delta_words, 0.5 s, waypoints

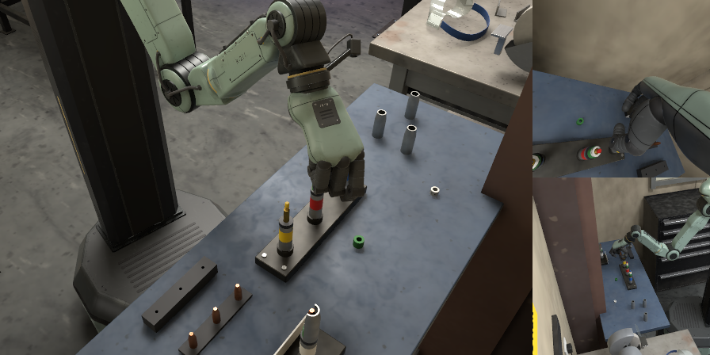R 105 594 586, 0 100 0, 37 0 -93, 17, tips 22 32 129, 23 82 130, 8 53 89, -13 48 80. Base. Camera 767, 0 70 71, 100 0 0

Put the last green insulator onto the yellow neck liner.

R right 61 down 141 away 13 cw 16 open 1t500500500i500500500m500500500r500500500 B500500500
